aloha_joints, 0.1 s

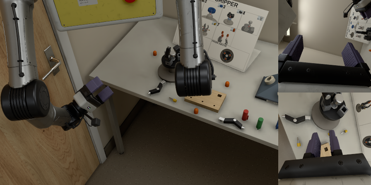R joints -47 -5 16 105 71 -31 -117, 154 -265 157, 71 23 -66, 61 -68 42, 24. L joints -57 1 -4 92 123 -91 105, -28 69 290, 38 -85 37, 37 -23 -90, 94. Torso joints 684. Base. Camera -826 -52 1100, 68 0 -73, -10 -99 -9
[-0.987, 0.019, -0.074, 1.601, 2.144, -1.593, 1.839, 1.00, -0.829, -0.081, 0.276, 1.839, 1.230, -0.547, -2.043, 0.25, 0.684, 0.000, 0.000, 0.000]

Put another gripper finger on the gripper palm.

[-0.987, 0.018, -0.075, 1.600, 2.143, -1.593, 1.839, 1.00, -0.828, -0.081, 0.277, 1.839, 1.229, -0.547, -2.042, 0.25, 0.684, -0.009, 0.006, -0.102]
